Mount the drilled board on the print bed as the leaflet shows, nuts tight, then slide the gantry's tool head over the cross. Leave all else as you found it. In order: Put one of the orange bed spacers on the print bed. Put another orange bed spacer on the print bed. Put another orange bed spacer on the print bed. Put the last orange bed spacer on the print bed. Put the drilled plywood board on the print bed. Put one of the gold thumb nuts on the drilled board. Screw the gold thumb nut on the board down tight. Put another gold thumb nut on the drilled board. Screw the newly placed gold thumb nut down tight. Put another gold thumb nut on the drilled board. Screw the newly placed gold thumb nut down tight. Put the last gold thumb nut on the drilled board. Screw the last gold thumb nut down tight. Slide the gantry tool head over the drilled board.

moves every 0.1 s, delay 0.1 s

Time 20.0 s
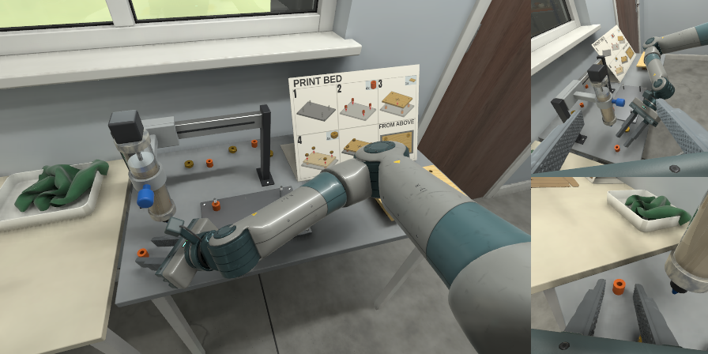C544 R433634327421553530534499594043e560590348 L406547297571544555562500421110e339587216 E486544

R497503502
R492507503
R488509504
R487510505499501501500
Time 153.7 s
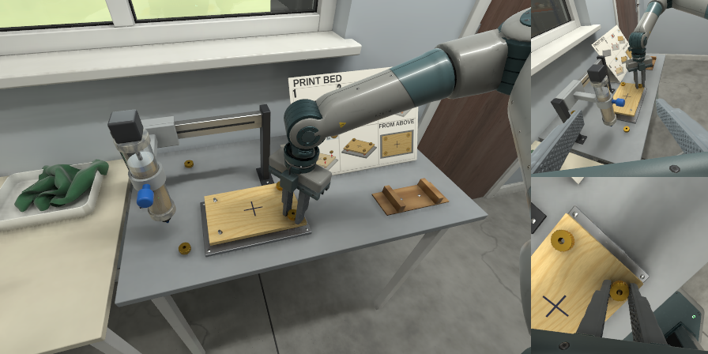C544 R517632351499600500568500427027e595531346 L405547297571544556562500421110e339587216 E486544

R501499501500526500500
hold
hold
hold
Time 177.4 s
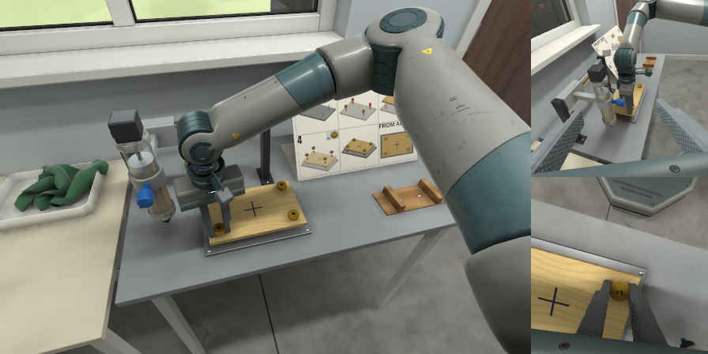C544 R472631339500600501404500473027e551535353 L405547297571544555562500421110e339587216 E486544

R501500499500566501500e498496499
R500500499500566501500
R500500499500567501500
R500500499500567501500e497495499
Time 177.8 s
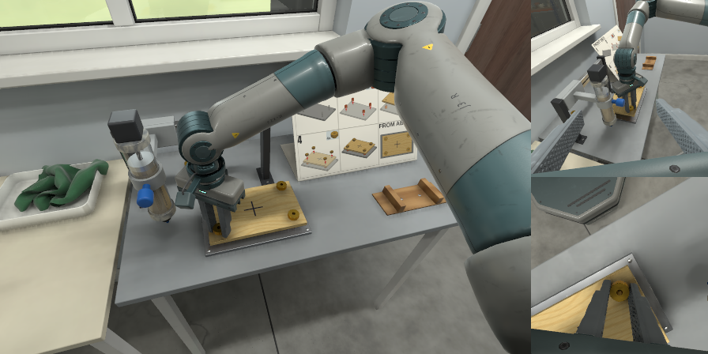C544 R472631339500600501412500548027e550533353 L405546297571544555562500421110e339587216 E486544

R500500499500567501500
R500500499500567501500
R500500500500563501500e498496499
R500500500500545501500
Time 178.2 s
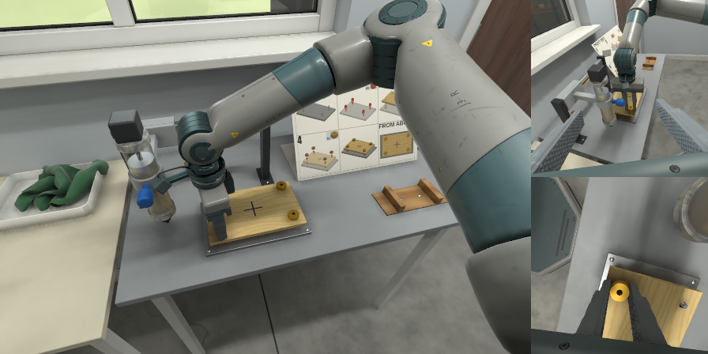C544 R472631339501600500472500596027e550531353 L405547297571544555562500421110e339587216 E486544

R500500500501524501500
hold
hold
hold
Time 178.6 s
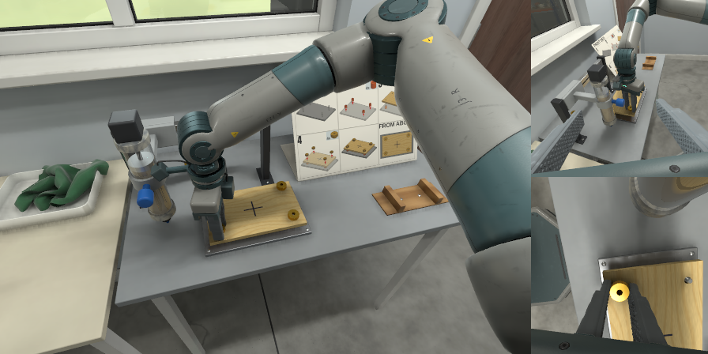C544 R473631339501600500502500600027e549530352 L405547297571544555562500421110e339587216 E486544

hold
R499500500501500501510
R499500500500500501509
hold
hold
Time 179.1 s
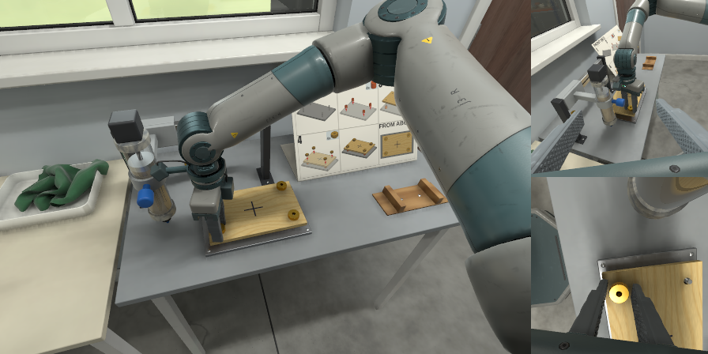C544 R472632339500600500503500600036e549530352 L405547297571544555562500421110e339587216 E486544

R502499499501488500500
R502499499501467500500
R501499499501448500500e500505501
R501499500500437500500
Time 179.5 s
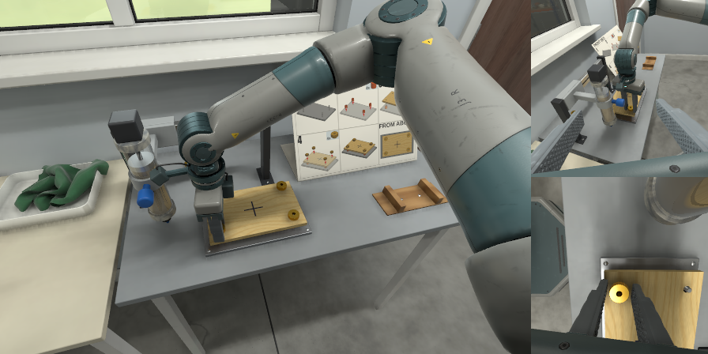C544 R472632339500600501482499598036e550531352 L406547297571544556562500421110e339587216 E486544

R501499500500434500500
R501499500500433500500e500506501
R501499499500433500500
R501499499500433500500
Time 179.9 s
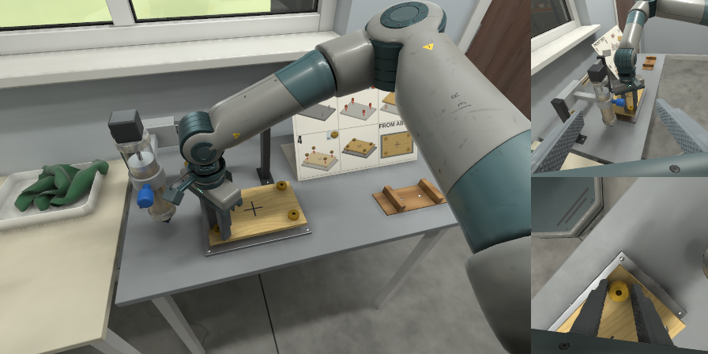C544 R472632339500600500418499558036e551533353 L406547297571544555562500421110e339587216 E486544

R501499499500433500500
R501500499501433500500e500505501
R501499500501433500500
R501499499501433500500
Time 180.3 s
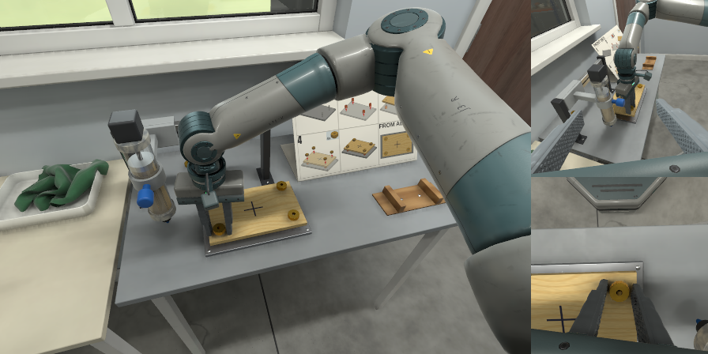C544 R472632339499600500401499483036e551535353 L406547297571544555562500421110e339587216 E486544

R501499499501434499500
R501500499500434499500e500505501
R501500500500433499500
R501499500500433500500
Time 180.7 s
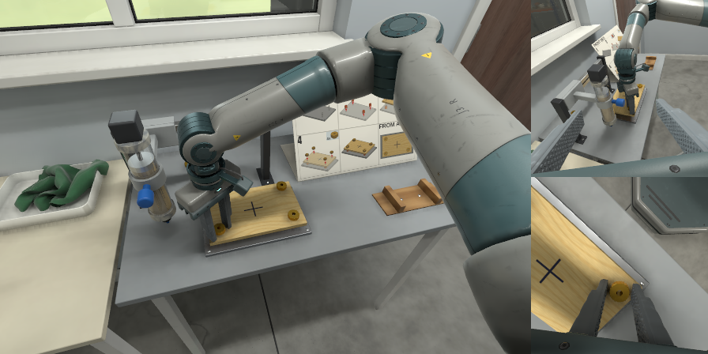C544 R472632339500600500442500419036e552536353 L406547297571544555562500421110e339587216 E486544

R501499499500445500500
R501499499501466500500
hold
hold
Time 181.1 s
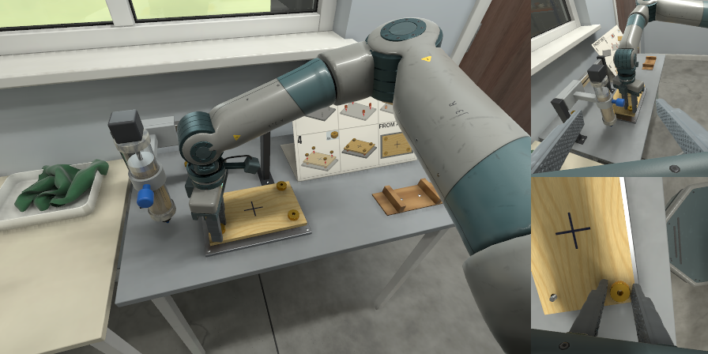C544 R472632339500600500496500400036e552538354 L406547297571544555562500421110e339587216 E486544

R501499500500499500464
hold
hold
hold
